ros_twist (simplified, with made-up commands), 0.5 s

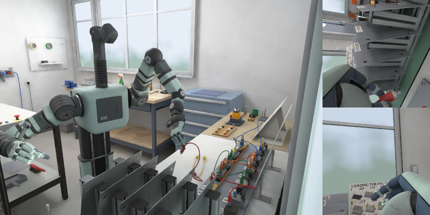R 446 -389 319, 56 72 -41, 81 -38 46, 17, tips 12 19 105, 13 60 105, 5 37 62, -8 34 55. L 518 140 213, 53 11 -84, -36 93 -10, 4, tips 14 -27 105, 13 -49 106, 5 -37 56, -8 -35 49. Base. Camera 1160 -512 632, -75 62 -25, 64 77 -1

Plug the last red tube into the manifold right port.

right_twist: {linear: {x: 0.000, y: 0.000, z: 0.000}, angular: {x: 0.00, y: 0.00, z: 0.00}}
right_gripper: {position: 0.017}
right_thumb: {thumb_x: 0.000, thumb_y: 0.000, thumb_z: 0.000}
right_index: {index_x: 0.000, index_y: 0.000, index_z: 0.000}
right_middle: {middle_x: 0.000, middle_y: 0.000, middle_z: 0.000}
right_ring: {ring_x: 0.000, ring_y: 0.000, ring_z: 0.000}
left_twist: {linear: {x: 0.120, y: 0.046, z: -0.092}, angular: {x: 0.41, y: -0.41, z: 0.41}}
left_gripper: {position: 0.000}
left_thumb: {thumb_x: 0.000, thumb_y: 0.000, thumb_z: 0.000}
left_index: {index_x: 0.000, index_y: 0.000, index_z: 0.000}
left_middle: {middle_x: 0.000, middle_y: 0.000, middle_z: 0.000}
left_ring: {ring_x: 0.000, ring_y: 0.000, ring_z: 0.000}
cmd_vel: {linear: {x: 0.000, y: 0.000}, angular: {z: 0.000}}
